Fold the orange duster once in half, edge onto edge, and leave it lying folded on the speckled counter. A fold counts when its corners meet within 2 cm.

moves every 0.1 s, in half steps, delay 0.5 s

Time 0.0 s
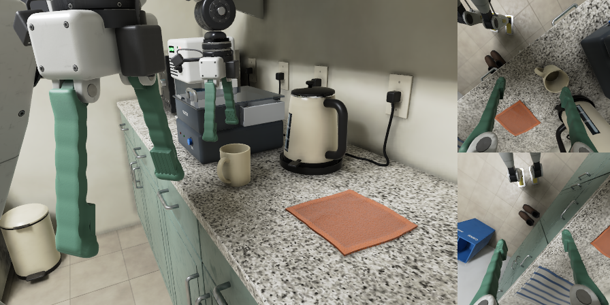C520 R475540320500600500535500594124e443452256 L494558438500600500535500594124e450460494

hold
R500502500
R500508500e505514498 L500498500e496504499
R500516500e510526497 Le492508499
R500522500e510532495 Le490510498
R500526500e510536495 Le489512496
R500532500e510540497 L500498500e487516495
R500536500e508540497 Le485518494
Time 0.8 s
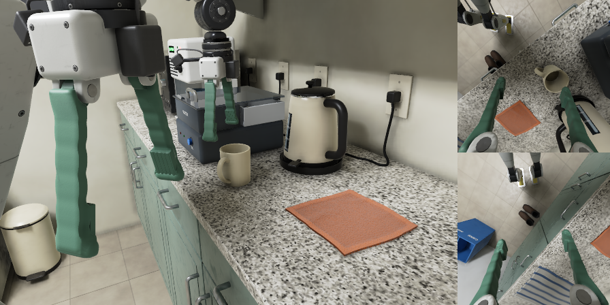C520 R475540320500600500535500594124e443452256 L494558438500600500535500594124e450460494

R500536500e507538498 Le485518494
R500538500e507538498 Le486518492
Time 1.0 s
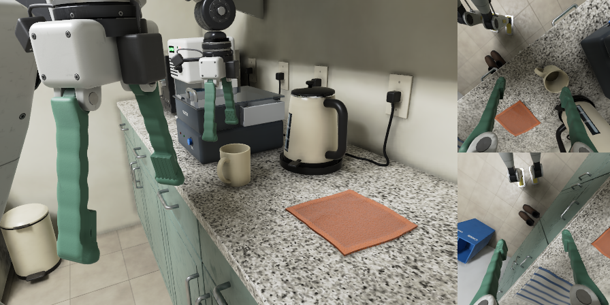C520 R475542320500600500535500594124e444455256 L494558438500600500535500594124e450461493

R500538500e505538498 Le486518492
R500538500e505538498 Le486518492
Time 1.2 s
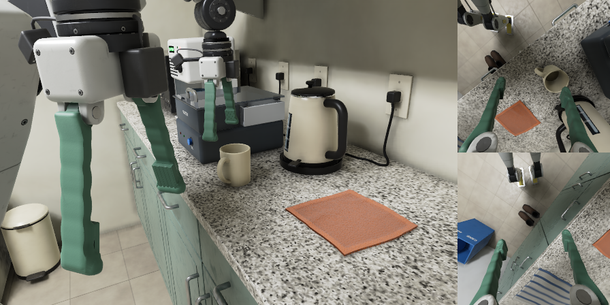C520 R475545320500600500535500594124e446459255 L494558438500600500535500594124e448462493

R500534500e505536498 L500500500e487516490
R500532500e505532498 Le490516492
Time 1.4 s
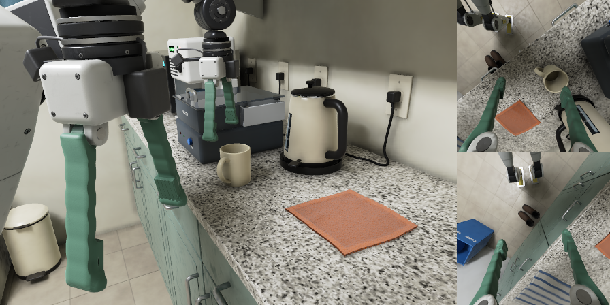C520 R475549320500600500535500594124e447464255 L494557438500600500535500594124e447465493

R500528500e505526498 Le492514493
R500522500e503522499 L500502500e494510493
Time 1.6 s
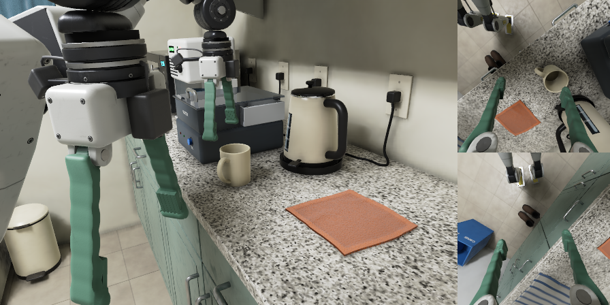C520 R475554320500600500535500594124e447468255 L494557438500600500535500594124e445467492

R500516500e503516499 Le495508496
hold
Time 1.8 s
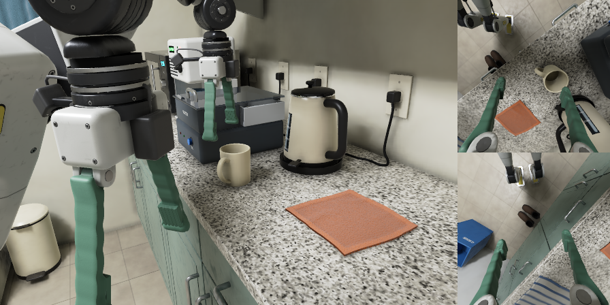C520 R475558320500600500535500594124e448473254 L494557438500600500535500594124e444469491

R500502500
hold
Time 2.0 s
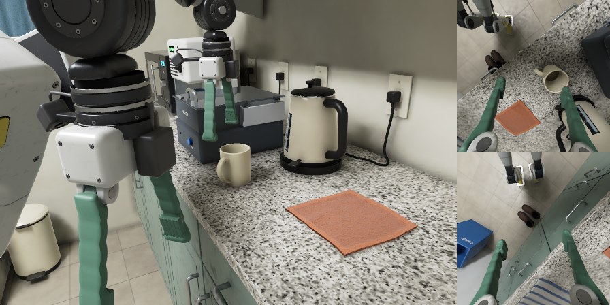C520 R475562320500600500535500594124e449476254 L494557438500600500535500594124e442471490

hold
L517510485498510499460e511488487
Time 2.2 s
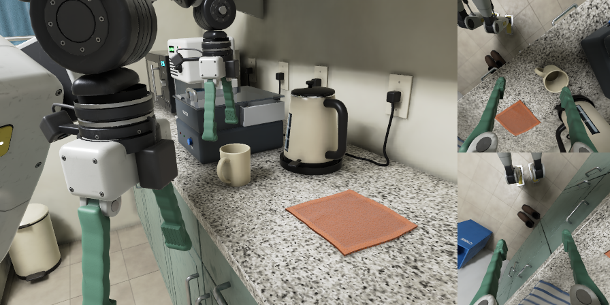C520 R475564320500600500535500594124e449479254 L494558438500600500535500594124e441472489

L536518467497520497460e528484479
L550524455495526496460
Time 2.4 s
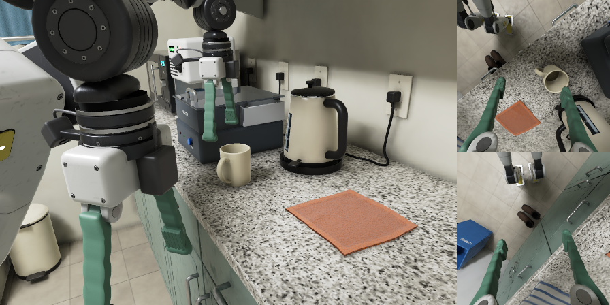C520 R475565320500600500535500594124e449480254 L494558438500600500535500594124e441472489

L557528447494532493460
L562530445494534493460
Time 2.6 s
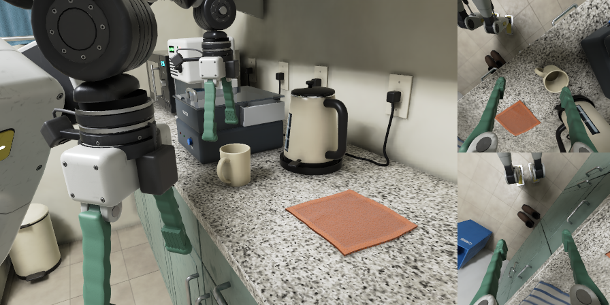C520 R475565320500600500535500594124e449480254 L493558438500600500535500594124e441472489

L560530444494534493460
L560532444494534493469
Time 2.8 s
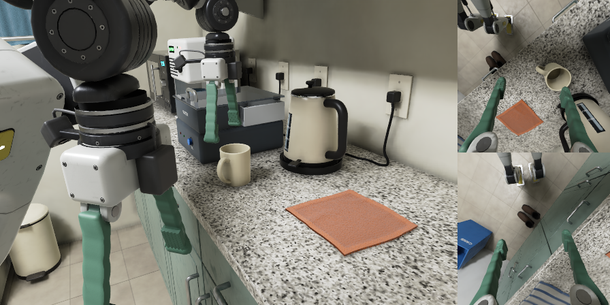C520 R475565320500600500535500594124e449480254 L496559436501600499540501592119e442471488

L560534446494534493500
L560536446492534493500
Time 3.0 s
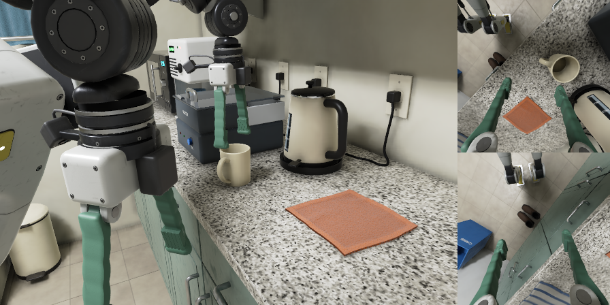C520 R475565320500600500535500594124e449480254 L502562431502600497550501587093e447470485

L558536445492534493500
L557538447493534491500
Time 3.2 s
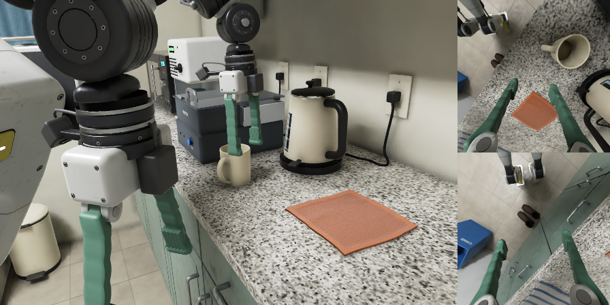C520 R475565320500600500535500594124e449480254 L509565425503600495561502579064e454469481

L554542450495532492500
L547540456494524493500
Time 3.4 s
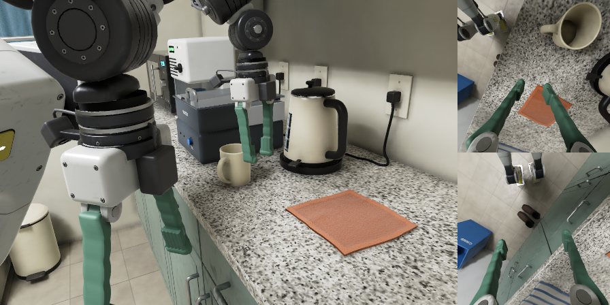C520 R475565320500600500535500594124e449480254 L515569419504600493571502571040e461468477

L539534466495516496500
L526524478
